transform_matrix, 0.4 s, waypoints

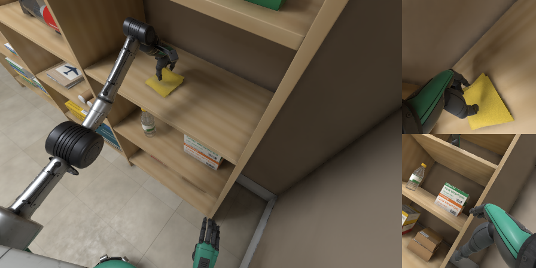R 478 -86 577, 64 33 -69, 69 16 71, 96, tips 15 -12 123, 21 106 124, 4 106 125, -13 107 122, -28 104 102. L 800 324 916, -2 13 -99, -100 -1 2, 30, tips 15 -16 125, 15 -77 126, 6 -44 74, -10 -41 66, -22 -39 58. Camera 357 -83 1385, 51 26 -82, 55 -83 8
right matrix: -0.340 0.688 0.641 0.478 0.932 0.155 0.328 -0.086 0.126 0.709 -0.694 0.577; gripper: 0.096; thumb: 0.015 -0.012 0.123; index: 0.021 0.106 0.124; middle: 0.004 0.106 0.125; ring: -0.013 0.107 0.122; little: -0.028 0.104 0.102
left matrix: 0.008 -1.000 -0.022 0.800 -0.991 -0.011 0.133 0.324 -0.133 0.020 -0.991 0.916; gripper: 0.030; thumb: 0.015 -0.016 0.125; index: 0.015 -0.077 0.126; middle: 0.006 -0.044 0.074; ring: -0.010 -0.041 0.066; little: -0.022 -0.039 0.058

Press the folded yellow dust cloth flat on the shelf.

right matrix: -0.340 0.688 0.641 0.478 0.932 0.155 0.328 -0.086 0.126 0.709 -0.694 0.576
left matrix: 0.009 -1.000 -0.021 0.803 -0.991 -0.012 0.133 0.323 -0.133 0.020 -0.991 0.916; gripper: 0.029; thumb: 0.015 -0.017 0.125; little: -0.022 -0.039 0.060
